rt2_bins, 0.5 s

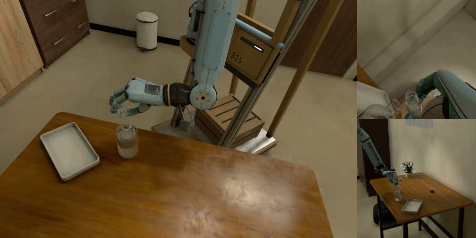R 736 193 148, 50 -47 -73, 68 -31 66, 21, tips 15 26 125, 24 61 125, 7 64 126, -10 42 56, -22 42 51. Camera 880 635 576, -45 -55 -71, -83 55 10

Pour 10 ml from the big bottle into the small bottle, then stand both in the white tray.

0 128 128 128 128 128 128 238 128 128 128 128 128 128 128 128 128 128 128 128 128 128 128
